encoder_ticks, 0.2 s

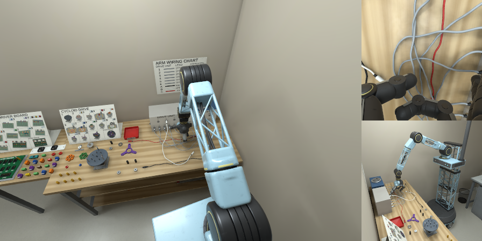R joints 6 63 -2 91 4 26 -2, 762 -90 77, 0 0 -100, 99 -15 0, 107, tips 0 -21 158, 30 121 160, 0 110 168, -30 -25 119. Torso joints 721. Base. Camera 16 177 1075, 67 -22 -71, -31 -95 0
2116,2766,2027,3079,2095,2345,2028,107,0,-21,158,30,121,160,0,110,168,-30,-25,119,721,0,0,2048

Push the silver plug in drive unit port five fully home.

2088,2772,2023,3067,2100,2354,2050,108,0,-21,158,30,124,158,0,111,167,-30,-25,119,721,0,0,2048
